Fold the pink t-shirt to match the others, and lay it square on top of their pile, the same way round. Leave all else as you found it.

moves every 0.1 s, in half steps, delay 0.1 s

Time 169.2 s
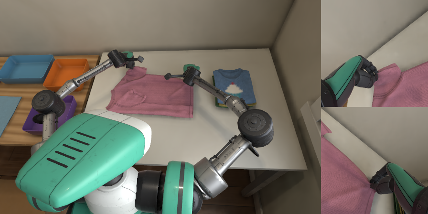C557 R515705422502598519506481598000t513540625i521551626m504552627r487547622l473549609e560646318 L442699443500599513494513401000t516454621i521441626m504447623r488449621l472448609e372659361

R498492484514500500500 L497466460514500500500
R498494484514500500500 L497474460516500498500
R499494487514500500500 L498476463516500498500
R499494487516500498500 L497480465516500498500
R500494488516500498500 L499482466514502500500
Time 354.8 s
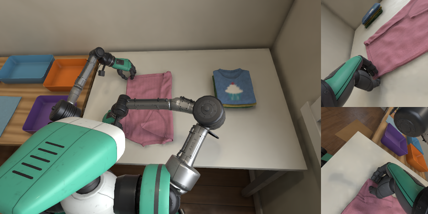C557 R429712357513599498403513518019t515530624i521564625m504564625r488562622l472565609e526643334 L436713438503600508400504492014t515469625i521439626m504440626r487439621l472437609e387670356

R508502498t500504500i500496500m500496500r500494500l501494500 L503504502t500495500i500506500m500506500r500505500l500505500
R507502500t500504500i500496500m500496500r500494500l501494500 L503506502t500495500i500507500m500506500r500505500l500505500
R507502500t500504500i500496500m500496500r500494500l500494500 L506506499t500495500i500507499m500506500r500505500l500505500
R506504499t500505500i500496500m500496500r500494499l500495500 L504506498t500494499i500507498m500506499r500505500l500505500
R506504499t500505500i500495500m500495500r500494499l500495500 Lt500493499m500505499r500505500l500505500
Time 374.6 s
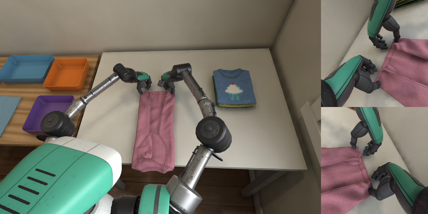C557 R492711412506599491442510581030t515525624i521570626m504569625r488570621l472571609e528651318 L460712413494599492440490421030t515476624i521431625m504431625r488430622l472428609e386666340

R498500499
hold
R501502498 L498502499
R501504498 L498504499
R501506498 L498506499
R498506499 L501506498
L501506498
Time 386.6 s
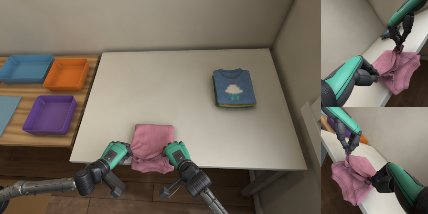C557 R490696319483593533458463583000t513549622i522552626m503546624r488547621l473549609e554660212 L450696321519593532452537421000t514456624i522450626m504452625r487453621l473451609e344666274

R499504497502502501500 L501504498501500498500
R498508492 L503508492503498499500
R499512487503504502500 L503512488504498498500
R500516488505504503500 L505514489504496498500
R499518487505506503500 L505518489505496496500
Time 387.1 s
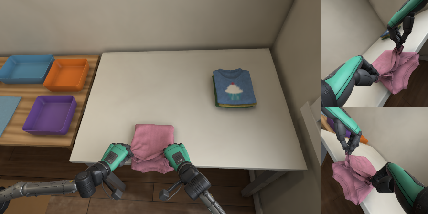C557 R490698318483592535460461583000t513549622i522552626m503546624r488547621l473549609e554662210 L451698320520592534453539421000t514456624i522450626m504452625r487453621l473451609e344668274

R499520487506506502500 L506520487507496497500
R498520484506506502500 L504520486507496497500
R498518484505506503500 L505518484504496498500
R497518486505506503500 L507518486504496498500
R497516486 L506516487505498496500
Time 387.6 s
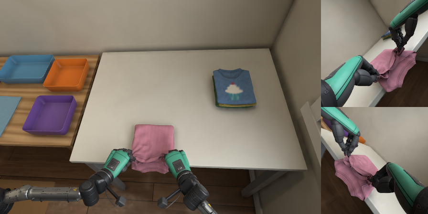C557 R489703315483590541465456583000t513549622i522552626m503546624r488547621l473549609e555667206 L452703317521590538457544421000t514456624i522450626m504452625r487453621l473451609e346672275

R498514489504504501500 L504516491504498498500
R498510492503504502500 L503512492504498498500
R499506494
R499502497
hold
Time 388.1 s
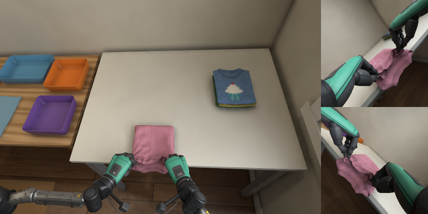C557 R489706313483588543468453582000t513549622i522552626m503546624r488547621l473549609e555669204 L453706315522588542459547422000t514456624i522450626m504452625r487453621l473451609e346675275

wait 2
R501500496503500499500 L499500494501500498500
R501502491504500501500 L499502490
R501502484504500501500 L497502486504500498500e498500499
R502500482505500503500 L498502484507500497500e497500498
R500500481505500503500 L497502483507500497500
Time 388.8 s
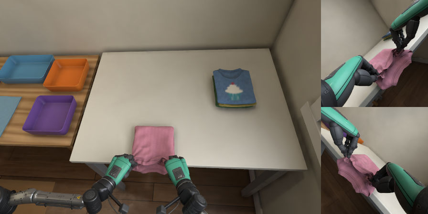C557 R489706311482587546468451581000t513549622i522552626m503546624r488547621l473549609e555672200 L453706313523587543459549423000t514456624i522450626m504452625r487453621l473451609e346675275

R499502483505500503500 L497502483504500498500
R500504486504500501500 L497502486504500498500
R500502488504500501500 L498502489504500498500
R500502493 L500502493
hold
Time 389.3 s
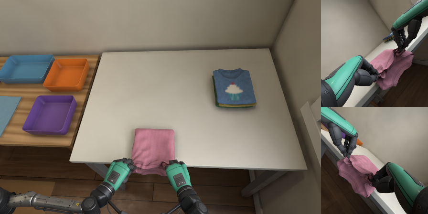C557 R489706307481585549469447579000t513549622i522552626m503546624r488547621l473549609e555676195 L453707310525585547461553425000t514456624i522450626m504452625r487453621l473451609e345677274

hold
R500498500
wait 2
Rt504517492i498483493m502498499r499503501l498503501 L501498498t504476488i498514494m500504497r500497501l498497501
R501498498t503494500i500503500m500513502r498513502l498513503 L499496497t502499498i500495500m500490501r499484503l496485503
R499496497t502468503i501525500m500532502r498531502l497529502 Lt501526501i499472501m500469501r499468502l499474502
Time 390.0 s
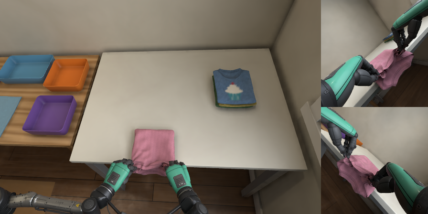C557 R489706307481585549469447579000t512549622i519553626m503548625r487549622l472551610e555676195 L453707310525585547460553425000t514456624i524450626m504451625r487451622l471449610e345677274

Rt502463504i501529500m498536502r499531500l502532499 Lt501535501i499468500m500466501r500469500l502469499
R498496499t502462501i499523498m501527500r501520499l502521498 L501498498t501533500i499472499m500477499r501481498l503478498
Rt501482499i500514498m502512499r502509498l501512497 L501496498t500517499i499486499m500488499r501491498l501486497
R501496498t500493499i500506499r502506499l501506498 Lr501494499l501494498
L498496499t500501500
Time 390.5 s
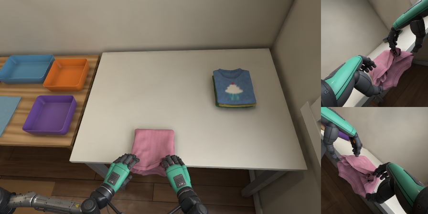C557 R489706307481585549469447579064t515507624i521586625m504586625r487584622l472588609e555676195 L453706309525585547460553425064t515493624i521413626m504414626r488415622l472412609e345676274

R499496497m500501500l501501500 Lr500498500
L499496497
hold
R501498498 L499496497
R501498496503502502500 L499498494504498498500
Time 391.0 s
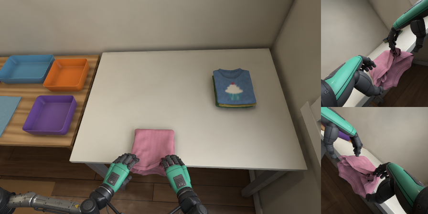C557 R489705307481585549469447579065t515507624i521586625m504587625r488587622l473589609e555676194 L453706309525585547460553425065t515493624i521413626m504413626r488413622l473411609e345676274

R500500493508504503500 L498498492508496495500
R501502491509506504500 L499502490510496495500
R502502489512506503500 L498502492512494496500
R502502489514508504500 L497504493513494494500
R501504491516508505500 L498502492514494493500
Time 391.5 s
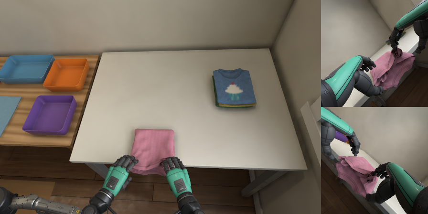C557 R490705305481579558474439575065t515507624i521586625m504587625r488587622l473589609e553682189 L452706307526579555466561428065t515493624i521413626m504413626r488413622l473411609e346679274

R500504493516508505500e488538475 L497504493514494493500e508512503
R499506494516506505500 L499504494517494492500
R501508496518506505500 L499506497517494492500
R501506498518504505500 L498506499519496493500
R503508499518504505500 L497508501519496493500
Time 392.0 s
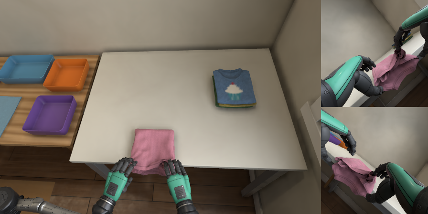C557 R490706304481569570482428567065t515507624i521586625m504587625r488587622l473589609e549695182 L452707307528569567473573437065t515493624i521413626m504413626r488413622l473411609e347683274

R502510501518504505500 L499508502517496492500
R501512503518504505500 L499512502516496494500
R499512504518504505500 L498512503516496494500e510512499
R499510504517502504500 L499510504516496494500e512510500
R499510504515502503500 L501510506513496494500
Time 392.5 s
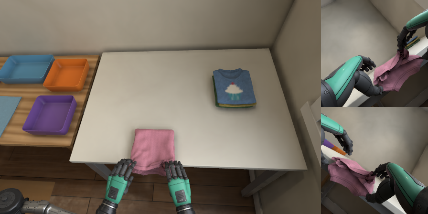C557 R490708305481556580487417555065t515507624i521586625m504587625r488587622l473589609e537712177 L452709308529556577480583447065t515493624i521413626m504413626r488413622l473411609e349687274

R501510506512502503500 L501510506512496496500
R498508506509502504500 L499508504509498497500
R499504504506502502500
hold
L500500500
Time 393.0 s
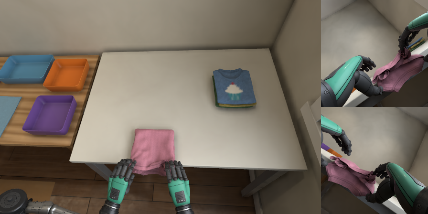C557 R490710307482550585489413549065t515507624i521586625m504587625r488587622l473589609e529720176 L452710309529550581483586453065t515493624i521413626m504413626r488413622l473411609e351689274

hold
hold
R498496499t500495500i500506500m500505500r500506500l500505498 Lt500506500i500494500m500494500r500494500l500496499
R499492497t500489500i500511500m500511500r500511500l500509496 Lt500511500i500490500m500490500r500490500l500492497
R501490498t500487500i500512501m500515500r500512499l499512495
R501492498497500501500t500489499i500511499m500512499r500510499l500508496 L499500497
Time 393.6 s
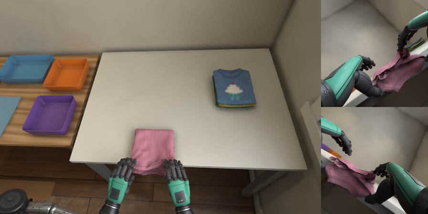C557 R490709307482550585489413549086t515496625i521598626m504598626r488597622l472598606e530719176 L452710309529551581483586452083t515502624i521404626m504404626r488404622l473404606e351689274

R499490497t500494499r500507500l500505498 Ll500499500
R499490497m500502500 L499500497497500501500l500501501
R499488497498500499500 Ll500499500
R499488497 L499500497
R499488494498500499500
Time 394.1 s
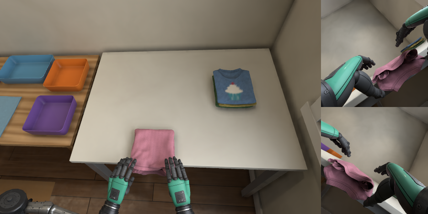C557 R490706306482552584489415551096t515491624i521599626m504604625r488604622l472603603e533716176 L452711308529552581483586451086t515504624i521403626m504403626r488403622l473403606e351690273

R499490494497500501500 L499500497499500502500
R499492494
R501494496 L499500497497500501500
R502494494
R499494494
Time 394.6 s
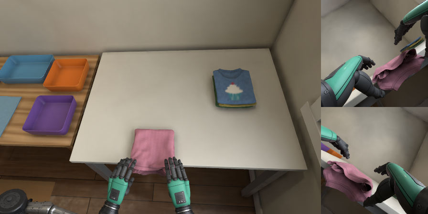C557 R490705305482553583489415552096t515491624i521599626m504604625r488604622l472603603e534714176 L452711308529553580482585450086t515504624i521403626m504403626r488403622l473403606e350690273

hold
hold
hold
R501508498501500498500t500508501i500500499m500495500r500496500l500498501 L500502500t500498500i500501500r500503500l500502501
R501516498503500499500l500494503 L502506501503500499500t500493501m500501500
R500522500504500501500m500495500r500496500l500494503 L501508503506500499500t500498500m500502500r500501500
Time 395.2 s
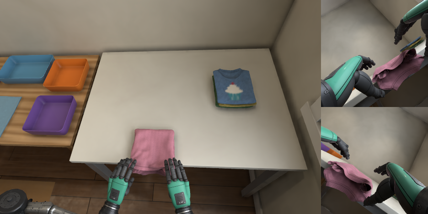C557 R490706304482552583488415551086t515497625i520596627m504600625r488601622l472600604e533715174 L452711308529553580482585450082t515501625i521404626m504403626r488405622l473404607e351690273

R501524503506500502500m500495500r500496500 L499508504507500497500t500497500m500501500r500501500
R501524503506500502500r500495500l500500501 L499508504507500497500t500490501i499505501m500503500
R501522503506500502500i501505498l500499500 L501508506507500497500t500501500i499500500m501500500
R499516504506500502500t500505501 L500506507507500497500t500496500i500501500m500502500
R499514504506500502500t500501500i500507498 L499504509507500497500t500505499i500499499m500501500
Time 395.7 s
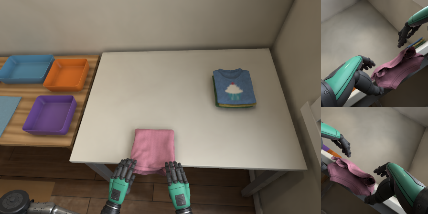C557 R490711305481548586490412547081t515500625i521595627m504595625r488595622l473593608e525722173 L452713310530547583484588455076t515496625i521406626m504406626r488406622l473405607e351692273

R499510509508500503500t500499499i500504498 L501502510508500498500t500504499r500499500
R501508513508500503500t500498499 L501502510508500498500e506498502
R502506518509500501500 L501502510507500497500e506498502
R502506518507500500500 L501500510507500497500e504498501
R501502517506500502500 L500502507506500499500
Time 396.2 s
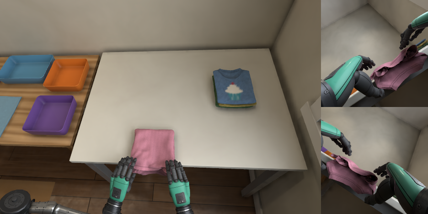C557 R490713309481541589491409540081t515499624i521595627m504595625r488595622l473592608e518728175 L452714312530541586486591461079t515500624i521406625m504407626r488405622l473405607e352692273

R500500514506500502500t500502501i500507498m500499500 L500502507504500498500
R499500509t500509501i500504499m500497500
Rt500499500i500503498m499500500
Rm500501500
hold
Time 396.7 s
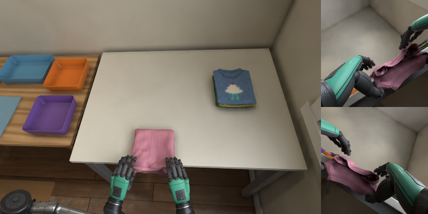C557 R490713311481539590492408538079t515501625i520596627m504594625r488595622l473592608e516729177 L452714313531539587487592463079t515500624i521406625m504407626r488405622l473405607e352692273

hold
R500500500
Rt500503500m500497500r500497500l499502499 Lt500496500i500502500m500503500r500502500l500502501
Rt500505500i501509498m500495500r500495500l499497501 Lt500494500i500505500m500505500r500504500l500504502
Rm500495500l500494501 Lt500494500m500505500r500504500l500504502
Rt500505500m500495500r500495500l500496500 Lt500494500i500505500m500505500r500504500l500504501
Rt500505500m500495500r500495500l499500499 Lt500495500i500505500m500505500r500505500l500504501
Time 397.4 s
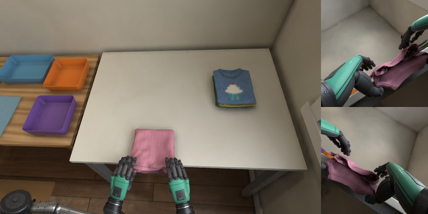C557 R490713311481539590492408538077t515503624i521601626m504590625r488590622l473585610e516729177 L452714313531539587487592463068t515494624i521411625m504412626r488409622l473409609e352692273

Rm500495500r500495500l499502499 Lt500495500i500505500m500505500r500505500l500504500
Rt500504500m500495500r500495500l499503498 Lt500495500i500505500m500505500r500505500l499501499
Rt500504500m500495500r500495500l499503498 Lt500495500i500505500m500505500r500505500l499498499
Rt500504500m500495500r500495500l499508498 Lt500496500i500505500m500505500r500505500l499497498
Rt500504500m500495500r500495500 Lt500496500i500505500m500505500r500505500l499496498
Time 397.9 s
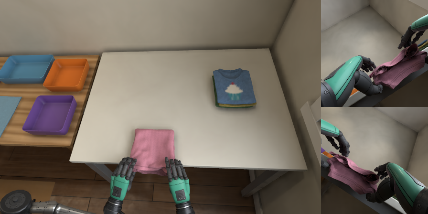C557 R490713311481539590492408538067t515510624i521602625m504582625r488582622l473583611e516729177 L452714313531539587487592463052t515487624i521419625m504420626r488417622l473418611e352692273

Rt500504500m500495500r500495500 Lt500496500i500505500m500505500r500505500l499496498
Rt500504500m500495500r500495500 Lt500496500i500505500m500506500r500505500l499492498
Rt500504500m500495500r500495500 Lt500496500i500505500m500506500r500505500
Rm500495500r500495500 Li501505500m500506500r500505500
Rt500503500m500495500r499495500 Lt500496500i501505500m500506500r500505500
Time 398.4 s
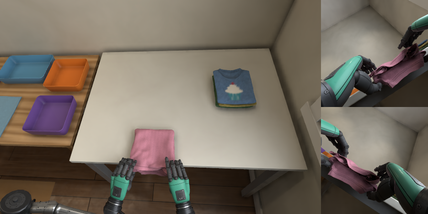C557 R490713311481539590492408538057t515516624i521602625m504574625r488574622l472590609e516729177 L452714313531539587487592463038t516481624i521427625m504429626r488425622l472411609e352692273

Rt500503500m500495500r499495500 Li500505500m500506500r500505500
Rt500503500m500495500r500495500 Lt499496500i500505500m500506500r500505500
Rt500503500m500495500r500495500 Li500505500m500506500r500505500
Rt500503500m500494500r500495500 Lt500496500i500505500m500506500r500506500
Rt500503500m500494500r500495500 Lt500496500i500506500m500506500r500505500
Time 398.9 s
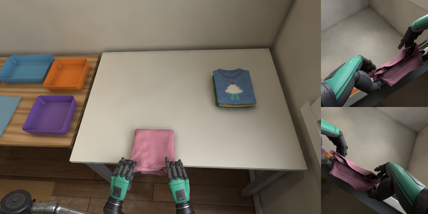C557 R490713311481539590492408538049t515520625i521602625m504566626r487566622l472590609e516729177 L452714313531539587487592463025t515477624i521435626m504438626r488433622l472410609e352692273

Rt500503500m500494500r500494500 Lt500496500i500506500m500506499r500506500
Rt500503500m500494500r500494500 Lt500496500i500506500m500506499r500506500
Rt500504500m500494500r500494500 Lt500496500i500506500m500506500r500506500
Rm500493500r500494500 Lt500495500i500507500m500505500r500506500
Rt500504500m500493499r500494500 Lt500495500i500507500m500506500r500506500
